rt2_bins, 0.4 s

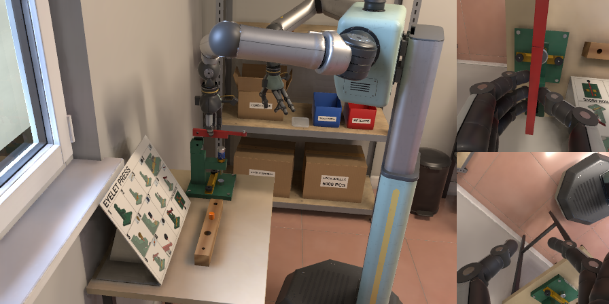R 431 -250 203, 0 0 -100, -90 44 0, 39, tips 0 -29 145, 23 102 129, 0 27 147, -23 102 129. L 539 139 238, 0 -7 -100, -24 97 -7, 6, tips 0 13 144, 23 -11 146, 0 -11 147, -23 -11 146. Base. Camera -59 1522 944, 32 -83 -47, -93 -37 1

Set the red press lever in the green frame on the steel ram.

0 128 128 128 128 128 128 177 128 128 128 128 128 128 128 128 128 128 128 128 126 129 125 128 130 130 255 128 128 128 128 128 128 128 128 128 128 128 128 128 128 128
